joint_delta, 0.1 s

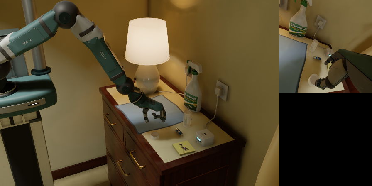R joints -71 52 100 -13 15, 240 599 99, -12 14 -98, 51 86 6, 37, tips 15 11 124, 15 83 125, 7 44 74. Torso joints 764. Camera 1211 74 828, -80 37 -47, 42 91 -1

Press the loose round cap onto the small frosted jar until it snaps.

R501495502504499499t500500500i500501500m500500500 T476
